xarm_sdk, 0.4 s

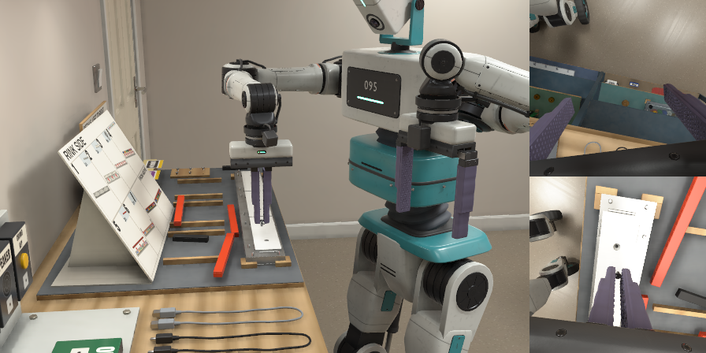R 439 21 79, -1 -1 -100, 93 -36 0, 8. L 310 400 180, 0 0 -100, 0 100 0, 128. Base. Camera 972 1128 531, -42 -86 -28, -90 44 -1
right.set_servo_cartesian([439.0, 20.6, 79.3, -179.9, 0.9, 69.0])
right.set_gripper_position(54)
left.set_servo_cartesian([309.8, 399.7, 180.3, 180.0, 0.0, -180.0])
left.set_gripper_position(850)
base.move(0.0, 0.0, 0.0)

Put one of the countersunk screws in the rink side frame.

right.set_servo_cartesian([444.1, 54.5, 61.9, -180.2, 0.3, 69.1])
right.set_gripper_position(35)
left.set_servo_cartesian([309.6, 399.6, 180.4, 180.0, 0.0, -180.0])
